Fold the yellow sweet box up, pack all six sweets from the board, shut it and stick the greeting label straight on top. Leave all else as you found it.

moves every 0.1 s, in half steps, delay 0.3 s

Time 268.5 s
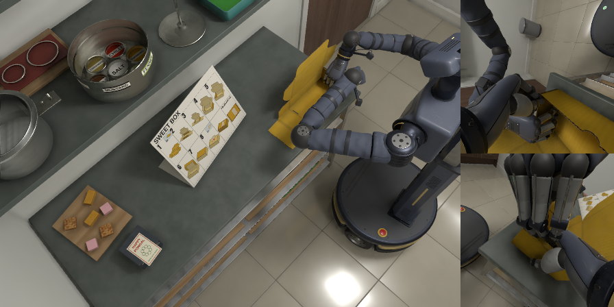C563 R593892526500600499442499419005t515535625i521556625m503553623r488551618l473567609e675874564 L601875516463583543410480462000t513450621i521453624m503451624r488454620l473447609e543835431

Lt505486493i498513494m502506497r500499501
Rt500513496 L499512504t504490496i499511496m502505498
L501514504t504490496i498509496
Rt499513496 L501516504t502495499i496505498m501502500r499499500
L501520504t501499500i496503499m500500501
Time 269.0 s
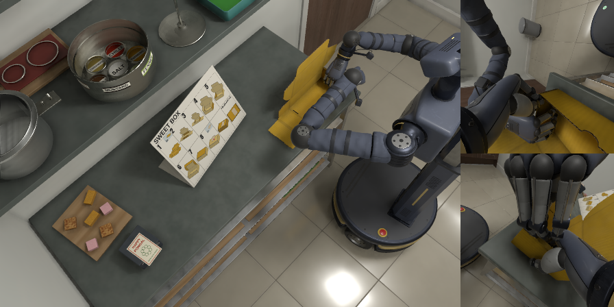C563 R593892526500600499442499419004t515535625i521556625m503553623r488551618l473567609e675874564 L601875516463583543410480462000t514452622i523453624m503453624r488453620l473451609e543835431

hold
Lr500499501
hold
hold
L498506502r500501500
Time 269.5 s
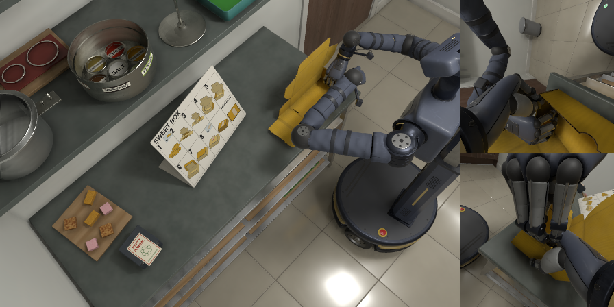C563 R593892526500600499442499419005t515535625i521555625m503553624r488551618l473567609e675874564 L601876517463582544410480462000t513454623i521454624m504455624r487452621l473451609e543836431

L496494499
L497476497t502503502i499497501m500496501r500498500l500496500
L493458492t502504502
L467460473500494490500t502503502i499500500
L438472454502490480500t502502500i499504498m501499499
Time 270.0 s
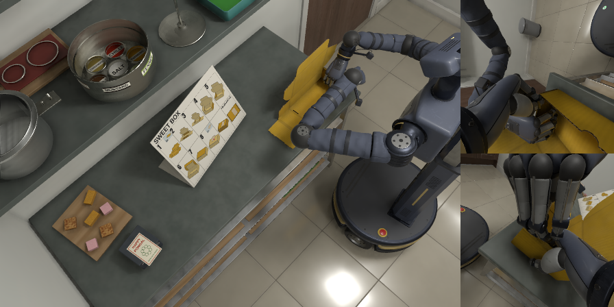C563 R593892526500600498442499419005t515535625i521555625m503553624r488552618l473567609e675874564 L601872516464583542410480462000t513453623i521449626m504452625r488451621l473449609e543834431

L420482444503486476500t502501500
L416484443501486476500t502499499i499506498m500501499
L416488443502486474500t503492497i499510497m500503499r500501499e507506379
L416492441502486474500t503491497i499510496
L417498439502486474500t503494498i499508497
